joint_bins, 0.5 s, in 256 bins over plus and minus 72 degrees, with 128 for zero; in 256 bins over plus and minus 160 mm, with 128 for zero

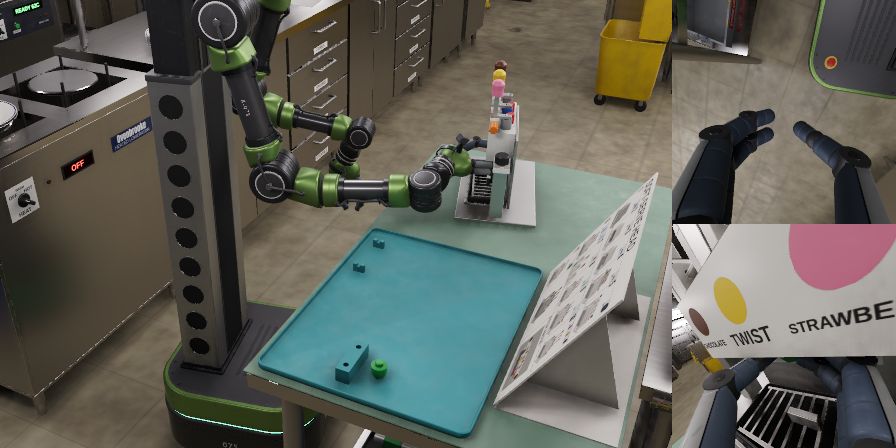R joints -5 8 87 103 -67 11, 660 -7 1006, 84 55 6, 54 -79 -30, 19, tips 0 -14 145, 12 24 146, -12 20 145. L joints 2 -27 109 0 -110 0, 249 227 677, 19 1 -98, -98 -4 -19, 20, tips 0 19 145, 12 -18 147, -12 -18 147. Torso joints 608. Base. Camera 679 -1668 1772, -21 83 -51, 97 24 0

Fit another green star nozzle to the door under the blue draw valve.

128 128 125 129 128 126 8 128 128 128 128 128 128 128 128 128 128 128 128 128 128 128 42 128 128 128 128 128 128 128 128 128 128 128 128 128
